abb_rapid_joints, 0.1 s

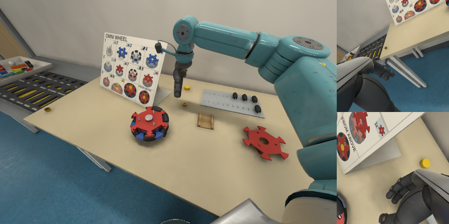R joints 118 40 -92 84 96 -98 74, 556 -221 101, -49 27 -83, 71 -42 -56, 31, tips 15 24 124, 24 70 125, 7 70 126. L joints -5 65 79 131 99 -112 13, 313 440 173, 0 0 -100, -99 17 0, 96, tips 15 13 123, 24 -101 126, 6 -106 125. Torso joints 177. Base. Head -23 44. Camera 202 -31 382, 66 -27 -70, -38 -92 0
T_ROB_R: MoveAbsJ [117.6,40.5,-91.5,84.1,96.2,-97.6,73.8], vmax, fine, tool0;
T_ROB_R: g_MoveTo 30.9;
T_ROB_R: Set_thumb [15.3,24.2,124.3];
T_ROB_R: Set_index [24.3,69.9,125.4];
T_ROB_R: Set_middle [6.8,70.3,125.7];
T_ROB_L: MoveAbsJ [-5.2,65.4,79.2,131.3,99.2,-112.1,13.2], vmax, fine, tool0;
T_ROB_L: g_MoveTo 96.0;
T_ROB_L: Set_thumb [15.3,12.7,122.8];
T_ROB_L: Set_index [23.5,-101.4,125.7];
T_ROB_L: Set_middle [6.1,-106.3,125.2];
Set_torso [177.0];
Set_base [0.0,0.0,0.0];
Set_head [-22.5,44.3];

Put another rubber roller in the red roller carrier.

T_ROB_R: MoveAbsJ [116.8,49.9,-90.3,89.4,91.0,-94.5,53.8], vmax, fine, tool0;
T_ROB_R: g_MoveTo 31.0;
T_ROB_R: Set_thumb [15.4,23.9,124.3];
T_ROB_R: Set_index [24.2,69.5,125.3];
T_ROB_R: Set_middle [6.8,70.4,125.7];
T_ROB_L: Set_thumb [15.3,12.8,123.1];
T_ROB_L: Set_index [23.8,-105.5,124.1];
T_ROB_L: Set_middle [6.0,-105.9,125.1];
Set_base [-0.3,-0.1,0.0];
Set_head [-22.4,44.3];
